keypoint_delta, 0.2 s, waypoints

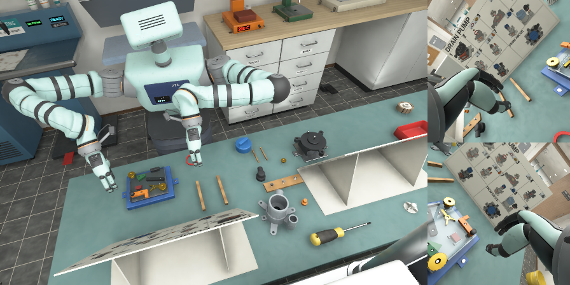R -378 610 405, 4 100 -5, 43 -7 -90, 32, tips 13 17 104, 17 62 105, 3 62 105. L -109 601 480, 0 100 0, -22 0 98, 29, tips 12 -19 104, 17 -60 106, 4 -60 105. Base. Camera 738, -6 74 67, 100 8 0

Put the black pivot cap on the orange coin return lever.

R466491498496500510495503499t500500500i500500500m500500500 L500500500501500496499500504t500500500i500500500m500500500 B500500500
